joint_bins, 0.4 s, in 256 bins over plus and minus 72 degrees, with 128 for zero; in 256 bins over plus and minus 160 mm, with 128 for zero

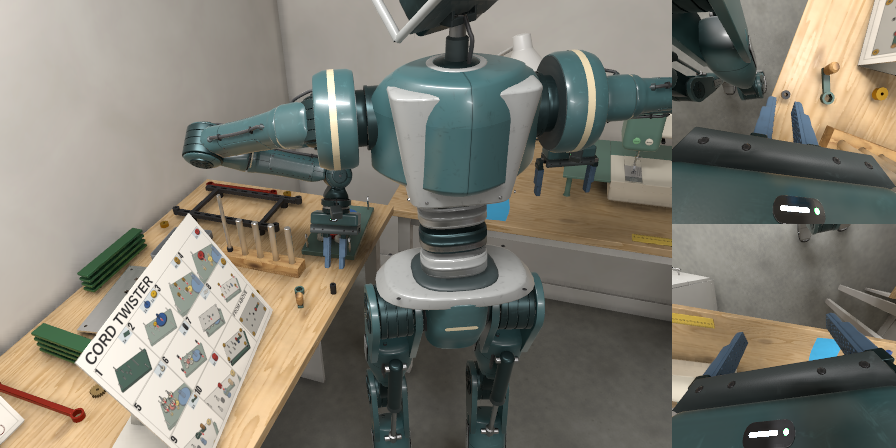R joints 68 88 -94 135 -110 72 -130, 273 -332 149, 0 0 -100, 0 100 0, 110. L joints 59 62 -111 135 67 -80 65, 139 240 75, -41 10 -91, 24 97 0, 23. Torso joints 484. Base. Camera -903 210 869, 84 2 -55, -3 -100 -7

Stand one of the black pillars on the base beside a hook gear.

128 128 128 128 128 128 128 255 123 129 124 127 121 131 127 53 128 128 128 128
